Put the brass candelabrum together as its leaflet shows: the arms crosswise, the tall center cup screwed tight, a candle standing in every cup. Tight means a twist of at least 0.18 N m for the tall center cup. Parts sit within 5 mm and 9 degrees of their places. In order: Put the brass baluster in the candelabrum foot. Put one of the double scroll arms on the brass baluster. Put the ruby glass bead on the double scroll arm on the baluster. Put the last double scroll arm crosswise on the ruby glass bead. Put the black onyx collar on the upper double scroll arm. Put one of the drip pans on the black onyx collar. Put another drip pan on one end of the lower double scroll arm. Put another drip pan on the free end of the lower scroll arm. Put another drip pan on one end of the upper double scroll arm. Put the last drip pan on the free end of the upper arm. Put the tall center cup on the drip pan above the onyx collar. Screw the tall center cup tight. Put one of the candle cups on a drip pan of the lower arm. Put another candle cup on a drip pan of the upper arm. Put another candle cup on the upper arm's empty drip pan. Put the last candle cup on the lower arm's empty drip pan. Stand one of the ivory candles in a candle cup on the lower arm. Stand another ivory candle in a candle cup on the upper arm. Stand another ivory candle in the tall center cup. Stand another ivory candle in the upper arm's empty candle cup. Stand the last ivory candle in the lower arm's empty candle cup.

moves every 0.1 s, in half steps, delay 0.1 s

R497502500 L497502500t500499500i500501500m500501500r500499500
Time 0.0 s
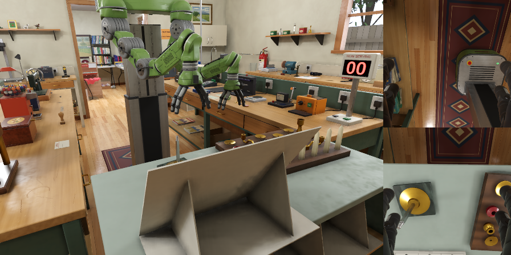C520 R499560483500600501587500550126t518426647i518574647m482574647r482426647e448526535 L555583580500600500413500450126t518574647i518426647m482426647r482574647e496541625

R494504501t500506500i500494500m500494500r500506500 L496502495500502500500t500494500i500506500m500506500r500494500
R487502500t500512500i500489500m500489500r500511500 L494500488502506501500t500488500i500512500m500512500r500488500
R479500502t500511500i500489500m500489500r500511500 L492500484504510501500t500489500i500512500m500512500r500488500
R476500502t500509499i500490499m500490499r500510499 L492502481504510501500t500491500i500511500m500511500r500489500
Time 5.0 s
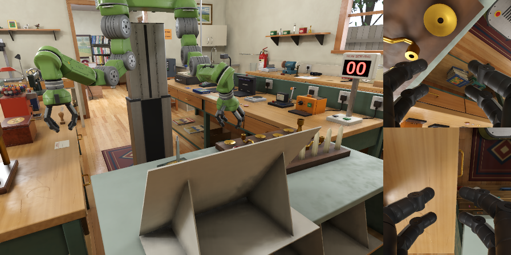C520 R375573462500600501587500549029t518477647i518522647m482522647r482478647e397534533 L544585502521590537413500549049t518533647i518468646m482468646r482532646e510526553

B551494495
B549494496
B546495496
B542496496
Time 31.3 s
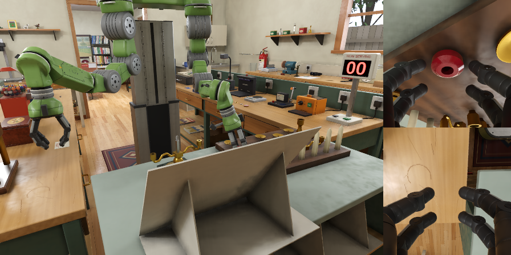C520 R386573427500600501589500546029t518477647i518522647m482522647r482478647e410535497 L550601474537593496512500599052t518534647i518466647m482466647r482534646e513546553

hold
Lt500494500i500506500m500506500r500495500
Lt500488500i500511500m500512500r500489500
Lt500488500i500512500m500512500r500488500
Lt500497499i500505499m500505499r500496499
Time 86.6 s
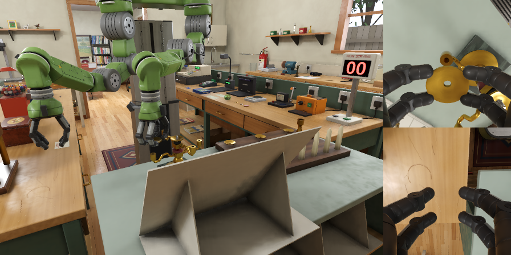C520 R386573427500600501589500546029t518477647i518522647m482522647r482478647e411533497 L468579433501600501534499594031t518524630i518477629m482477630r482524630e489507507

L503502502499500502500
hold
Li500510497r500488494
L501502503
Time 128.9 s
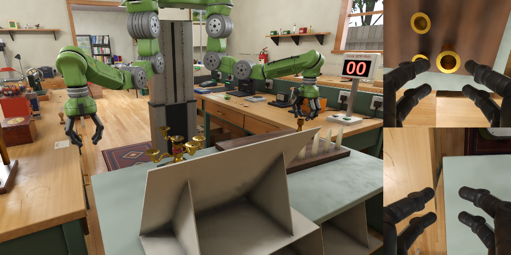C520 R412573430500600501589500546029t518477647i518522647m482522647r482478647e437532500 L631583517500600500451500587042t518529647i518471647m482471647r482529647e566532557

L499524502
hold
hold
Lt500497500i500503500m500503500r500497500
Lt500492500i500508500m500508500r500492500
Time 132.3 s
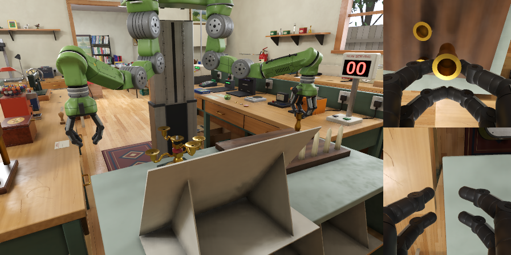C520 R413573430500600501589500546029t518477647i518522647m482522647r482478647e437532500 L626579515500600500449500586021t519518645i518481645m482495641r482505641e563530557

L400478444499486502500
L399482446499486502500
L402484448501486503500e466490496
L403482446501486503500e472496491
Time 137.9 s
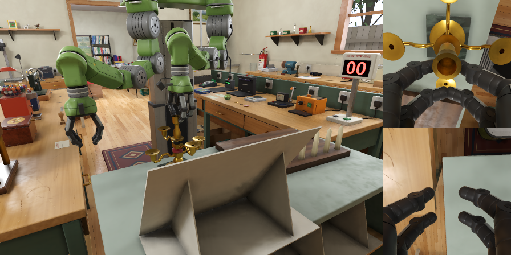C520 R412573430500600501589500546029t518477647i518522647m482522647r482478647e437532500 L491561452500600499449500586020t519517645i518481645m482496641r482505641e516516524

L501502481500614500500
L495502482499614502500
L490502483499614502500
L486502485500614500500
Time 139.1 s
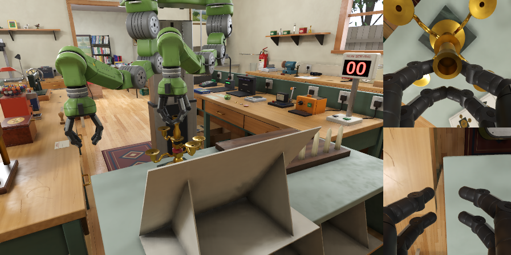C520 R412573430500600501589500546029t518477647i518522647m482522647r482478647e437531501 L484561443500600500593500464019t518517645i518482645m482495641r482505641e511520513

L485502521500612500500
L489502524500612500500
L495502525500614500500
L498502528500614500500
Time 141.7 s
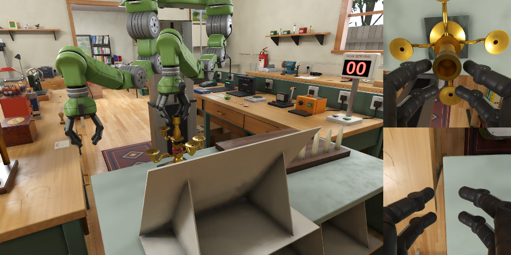C520 R412573430500600501589500546029t518477647i518522647m482522647r482478647e437531500 L483562453501600500413501450039t518527646i518472646m482480645r482521645e511528520

L497502501500476500500m500496501r500504501
L493502495500452500500
L491500492499422502500
L490500486499400502500m500499500
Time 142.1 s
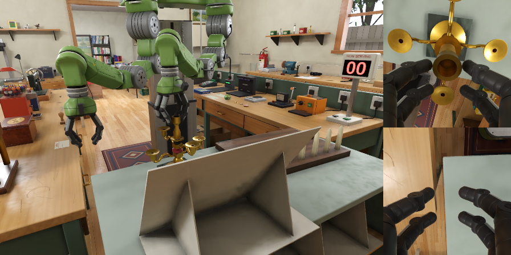C520 R412573430500600501589500546029t518477647i518522647m482522647r482478647e437531500 L482562452501600500428501430036t518526647i518474646m482475646r482526646e511527519

L491500484500390500500
L494500484500388500500
L498500482497386501500
L502500482498388499500
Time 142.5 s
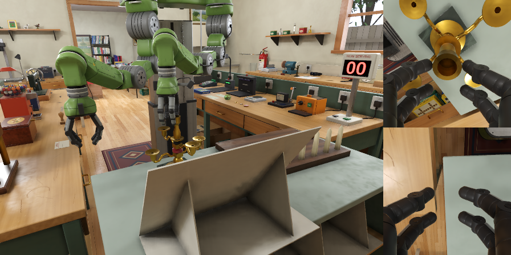C520 R412573430500600501589500546029t518477647i518522647m482522647r482478647e437531500 L481562448500600501501501400036t518526647i518474646m482474646r482526646e510521517

L508500484500388500500
L513500485499388502500
L516500487499388502500
L518498491500386500500
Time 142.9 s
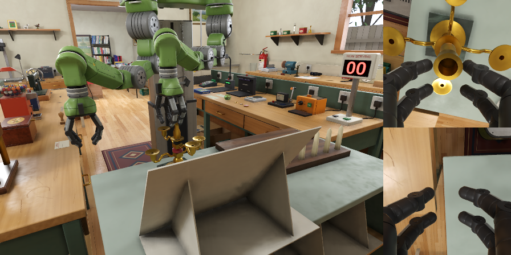C520 R412573430500600501589500546029t518477647i518522647m482522647r482478647e437531500 L482562444500600501575501433036t518526647i518474646m482474646r482526646e510515515

L522500496500386500500
L522500500498388499500
L521502505500388500500
L522502510500388500500
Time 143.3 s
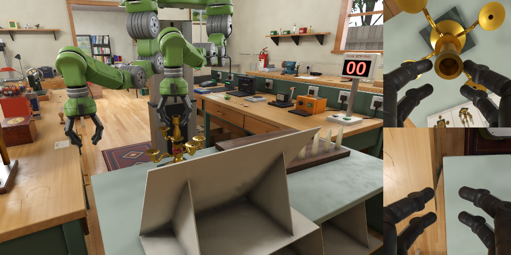C520 R412573430500600501589500546029t518477647i518522647m482522647r482478647e437531500 L486561443500600500599500511036t518526647i518474646m482474646r482526646e513510515

L521500515500386500500e512494511
L518500517500386500500e510502514
L514502519500388500500e507502514
L510500521500388500500e506504516
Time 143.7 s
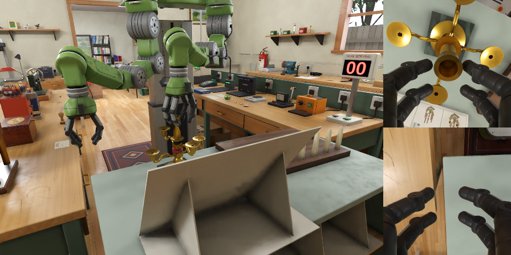C520 R412573430500600501589500546029t518477647i518522647m482522647r482478647e437531500 L490561446499600500558501581036t518526647i518474646m482474646r482526646e515510518

Re499498497 L506500523500386500500e504498515
L501500523500386500500e501498516
Re498498496 L497500522500388500500e500496514
L494502523502388501500e498498511
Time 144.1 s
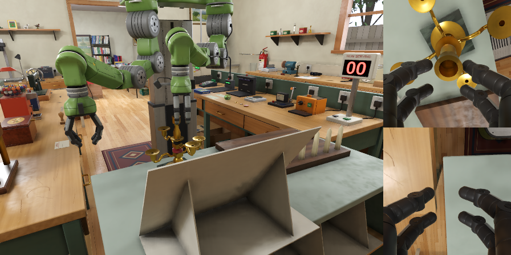C520 R412573430500600501589500546029t518477647i518522647m482522647r482478647e437531500 L491561450500600499479501598036t518526647i518474646m482474646r482526646e517511522

Re499498497 L490500522502386501500e496496509
Re499500497 L488500518500390500500e493494507
L488502514500410500500e493494503
L490502510500434500500t500497500i500502500m500502500r500498500e494500498
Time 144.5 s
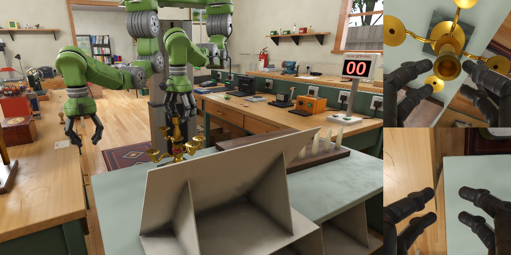C520 R412573430500600501589500546029t518477647i518522647m482522647r482478647e437532500 L488561453500600499415501553036t518526647i518474646m482474646r482526646e516511525

L495502507500464500500t500494500i500508500m500508500r500492500
Li500510500m500511500r500490500
Lt500494500i500504500m500505500r500496500
Lt500497500i500499500m500505500r500496500
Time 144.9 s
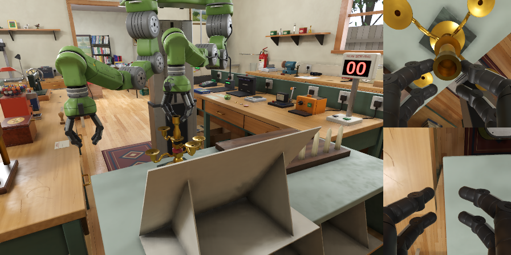C520 R412573430500600501589500546029t518477647i518522647m482522647r482478647e437532500 L487561453500600499405500532026t518521647i518479647m482481647r482519646e516512525

Lt500486494i500520492m500517493r500483493
Lt500473486i500539479m500535480r500465480
Lt500465479i500550467m500542469r500457469
L502500501500504500500t500467481i500547469m500531477r500469478
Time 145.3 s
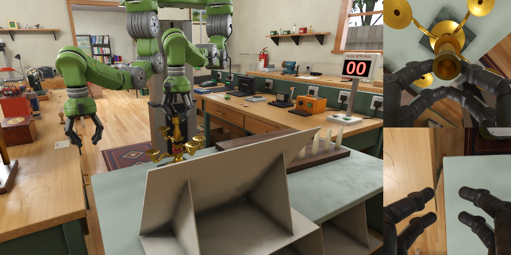C520 R412573430500600501589500546029t518477647i518522647m482522647r482478647e437532500 L487561454500600500405500533021t518518646i518480646m482495641r482505641e516512525

L506500499500524500500i500547470m500530479
L509500497500548500500t500468482i500546471m500530480r500471480
L513500492499578502500i500545472m500529481r500471481
L513500487499602502500t501469483r500472482
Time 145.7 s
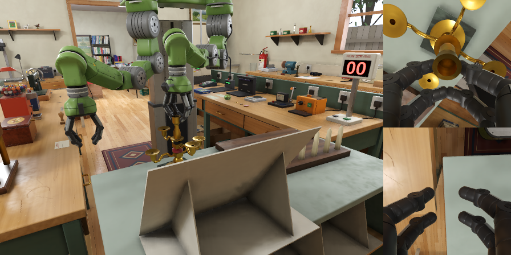C520 R412573430500600501589500546029t518477647i518522647m482522647r482478647e437532500 L489561453500600500416500554020t518517646i518481646m482495641r482505641e516512525

Re499494497 L512500482500612500500i500544474m500528481e500516478
L509500480498614499500t501470484i500543475m500527482r500473482
L503500478499614502500t500471485i500541476m500526483r500474483
L499500477499614502500r500475484
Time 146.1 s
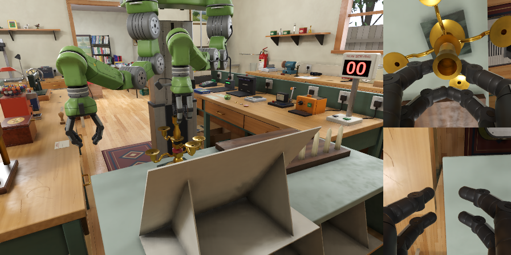C520 R412573430500600501589500546029t518477647i518522647m482522647r482478647e437532500 L491561450500600500481500598020t519517646i518481646m482495641r482505641e516516522

L493500478499616502500i500540477m500525484
L489500480498614499500t500472486i500539478r500476485
L484500484498614499500m500524485
L482500488499614502500
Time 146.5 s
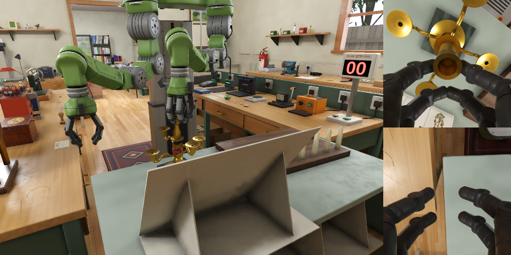C520 R412573430500600501589500546029t518477647i518522647m482522647r482478647e437532500 L491562445500600500560500580020t518518646i518481646m482495641r482505641e515518517

L480500491499614502500
L476500496499614502500t500473486i500538479r500477486
L477500501499614502500t500473487m500523486
L477500506500614500500i500537480
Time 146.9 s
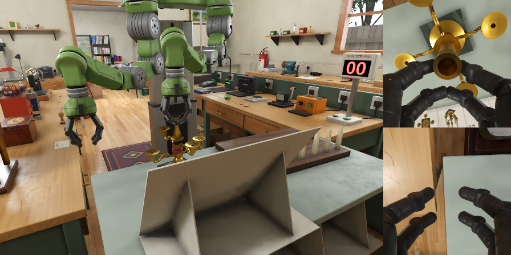C520 R412573430500600501589500546029t518477647i518522647m482522647r482478647e437532500 L487562443500600501600500508020t518518646i518482646m482495641r482505641e513519513

L478502511500614500500
L480502515499614502500t500474487r500478487
L482502519499614502500m500522486
L487502523500614500500
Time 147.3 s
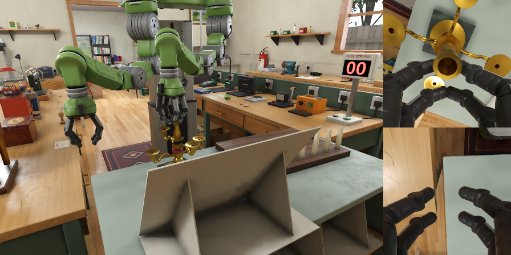C520 R412573430500600501589500546029t518477647i518522647m482522647r482478647e437532500 L482562444500600501573501431020t518518646i518482646m482495642r482505641e510521513

Re498498496 L491502523500612500500e497496512
L496502524500612500500
L502502526500614500500
L508502524500614500500t501475488i500536481m500522487r500479487
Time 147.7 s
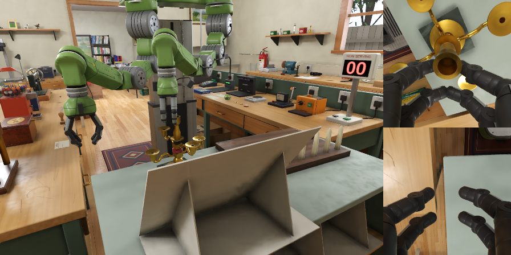C520 R412573430500600501589500546029t518477647i518522647m482522647r482478647e437532500 L480562448500600500498500400020t518518646i518482646m482495642r482505641e509523516

L511502522500614500500
L514502519500608500500
L514502515500590500500
L512502508500566500500
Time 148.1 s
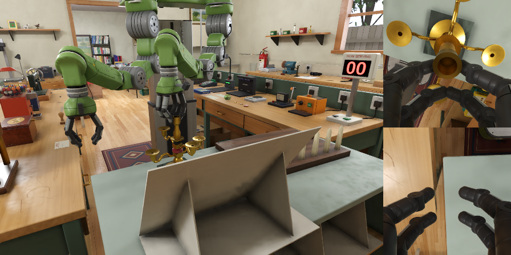C520 R412573430500600501589500546029t518477647i518522647m482522647r482478647e437532500 L482562453500600500426500432020t519518646i518482646m482495642r482505641e510528519

L508502503500536500500
hold
hold
Li500535482m500521488r500479488
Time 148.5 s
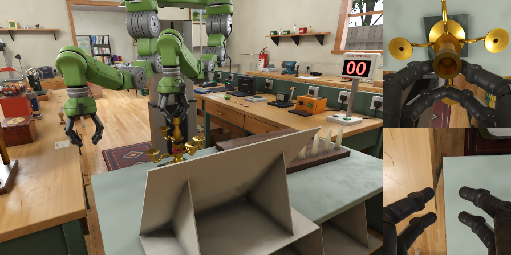C520 R412573430500600501589500546029t518477647i518522647m482522647r482478647e437532500 L483562453500600500413500451020t519517646i518481646m482495642r482505641e511528520

Lt500481492i500528488m500516491r500484492
Lt500493498i500510497m500506498r500494498
Lt500501500i500500501m500499500r500501500
Lt500501500i500499500
L502502501t500502499i500499499m500499499r500501499
Lt500502499i500499499m500498499r500502499
Lt500506500i500495500m500492501r500508501
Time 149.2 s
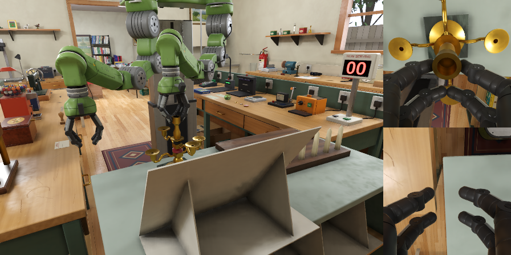C520 R412573430500600501589500546029t518477647i518522647m482522647r482478647e437532500 L483562453500600500413500451026t519520646i518478646m482493642r482507642e511528520

Lt500507501i500493500m500486503r500514503
Lt500505501i500493500m500485504r500515504
Li500498500m500488503r500511503
L501502503500496500500i500501500r500507502
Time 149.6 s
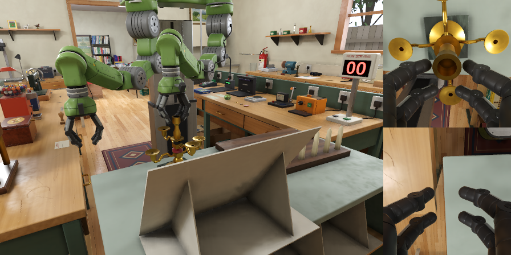C520 R412573430500600501589500546029t518477647i518522647m482522647r482478647e437532500 L483562453500600500413500450039t519527646i518472646m482479645r482521645e511528520

L497502501500476500500
L493500495500452500500m500498501
L490500490500422500500
L489500488500400500500r500501500
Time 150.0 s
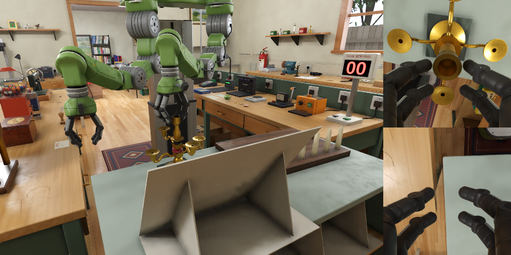C520 R412573430500600501589500546029t518477647i518522647m482522647r482478647e437532500 L482562452500600500428501431037t519527647i518473646m482474646r482525646e511527520

L491500484500390500500
L495500482499388502500
L500500483497388501500
L506502485500386500500
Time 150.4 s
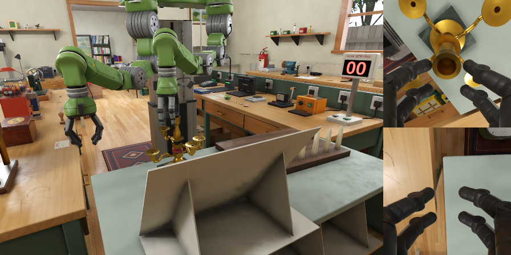C520 R412573430500600501589500546029t518477647i518522647m482522647r482478647e437532500 L481562448500600501501501400037t519527647i518473646m482474647r482526646e510521517

L508500484500386500500
L512498486500388500500
L516500491500388500500
L517500492498388499500
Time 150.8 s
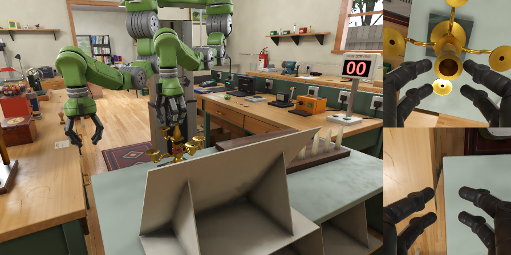C520 R412573430500600501589500546029t518477647i518522647m482522647r482478647e437532500 L483561445500600501575501434037t519527647i518473646m482474647r482526646e510515515

L521502495498388499500
L522502500499388502500
L523502506499388502500
L523502509500386500500
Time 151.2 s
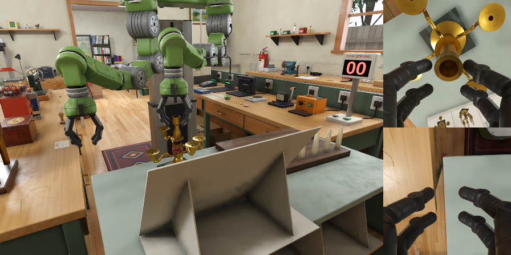C520 R412573430500600501589500546029t518477647i518522647m482522647r482478647e437532500 L487562444499600500599501511037t519527647i518473646m482474647r482526646e513511515

L521500512500386500500
L517498514500386500500e509492511
L514500519500388500500e508502513
L511502522500388500500e507500514
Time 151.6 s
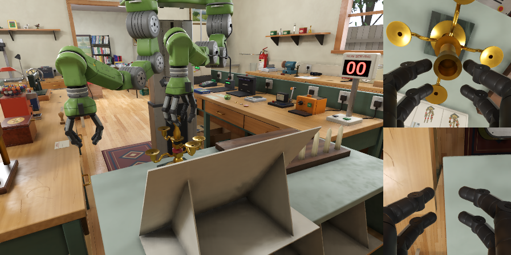C520 R412573430500600501589500546029t518477647i518522647m482522647r482478647e437532500 L490561446499600499558501581037t519527647i518473646m482474647r482526646e515509518

L506500523500386500500e504502515
Re499498497 L501502523500386500500e503498514
L499502523500388500500e501500513
Re498498496 L494500523500388500500e499496512
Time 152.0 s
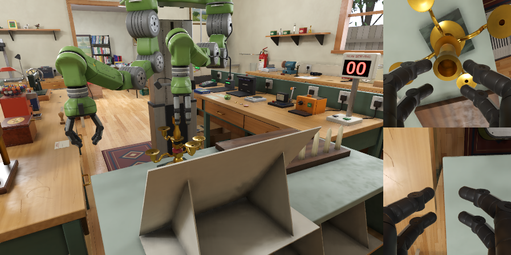C520 R412573430500600501589500546029t518477647i518522647m482522647r482478647e437532500 L491561450500600499479501598037t519527647i518473646m482474647r482526646e517511522

L488502521502386501500e494498508
L485502519502390501500e494498505
L487502513500410500500e493498503
L489502509500434500500t500497500i500502500m500503500r500498500
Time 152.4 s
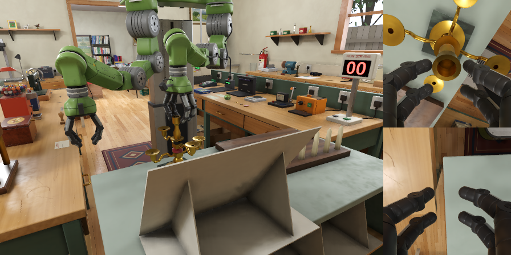C520 R412573430500600501589500546029t518477647i518522647m482522647r482478647e437533500 L488562453500600500415500553037t519527647i518473646m482474647r482526646e516511525

L494502505500464500500t500492500i500507500m500509500r500492500
Lt500494500i500505500m500505499r500495500
Lt500490497i500514496m500515495r500486496
Lt500480491i500531486m500530485r500471486
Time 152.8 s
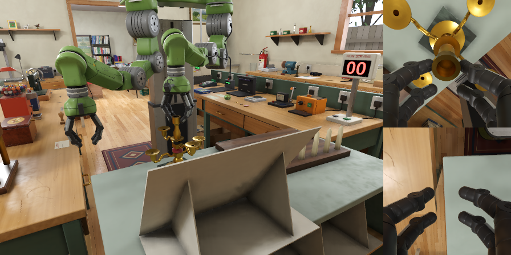C520 R412573430500600501589500546029t518477647i518522647m482522647r482478647e437533500 L487562454500600500405501532027t519520647i518477646m482480646r482521646e515510526

Lt500471484i500543474m500540475r500460475
L501500503500504500500i500542475m500530481r500470481
L504500501500522500500t500468482i500546472m500529481r500471481
L508498498499548502500t500467481i500548469m500531479r500468479
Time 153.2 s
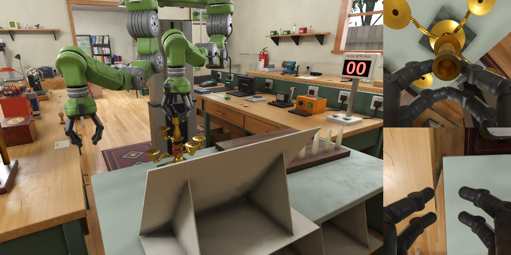C520 R412573430500600501589500546029t518477647i518522647m482522647r482478647e437533500 L488562454501600500406500535021t519517645i518480645m482496639r482506640e515511525

L512498493499580502500
L513500487499602502500r500468478
Re499494497 L511498483499612502500m500531477r500468477e501518481
L508498481498614499500
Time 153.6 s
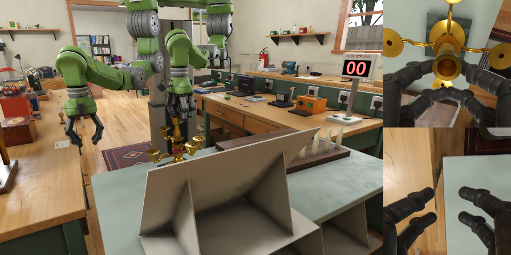C520 R412573430500600501589500546029t518477647i518522647m482522647r482478647e437533500 L490562452500600500443500582020t519517645i518481645m482496640r482505641e516513524

L502498479498616499500
L497498479499616502500
L492498480499616502500
L488500482499616502500
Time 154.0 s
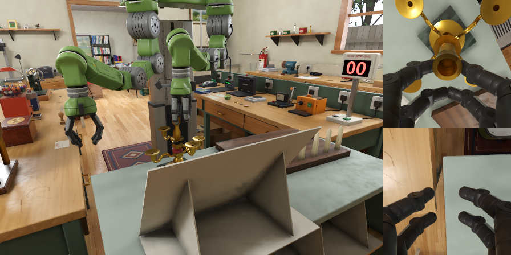C520 R412573430500600501589500546029t518477647i518522647m482522647r482478647e437532500 L492562448500600500523500597020t519517645i518481645m482496640r482505641e516516520

L484498484499614502500
L482498488499614502500
L478498493500616500500
L478498497500616500500
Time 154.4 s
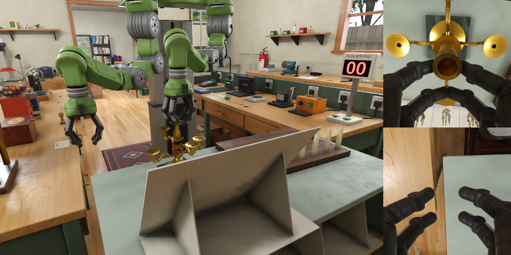C520 R412573430500600501589500546029t518477647i518522647m482522647r482478647e437532500 L489562444500600500588500548020t519517645i518482645m482496640r482505641e514517515

L476498503499614502500
L476498508499614502500
L477498513499614502500
L479498517499614502500
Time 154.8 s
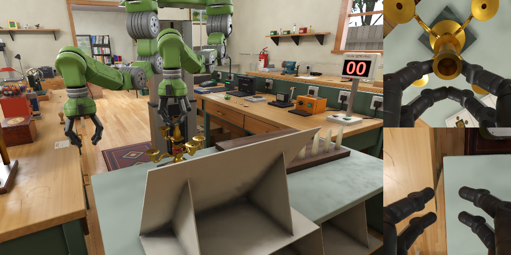C520 R412573430500600501589500546029t518477647i518522647m482522647r482478647e437532500 L484562443500600501595500468020t519517645i518482645m482496640r482505641e512519513

L482498519500616500500
L487496523500616500500
L492498526500614500500
Re499498494 L496498527500614500500e498496513
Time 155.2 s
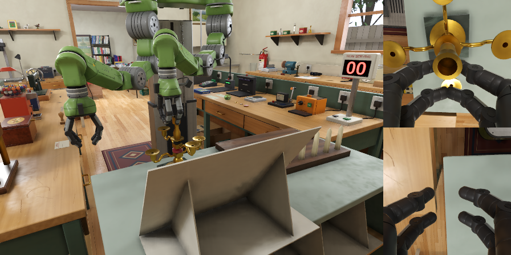C520 R412573430500600501589500546029t518477647i518522647m482522647r482478647e437532500 L481562446500600501539501408019t519518645i518482645m482496640r482505641e510522514

L502498526500614500500
L505498525500616500500
L510498524500616500500
L514498519500610500500
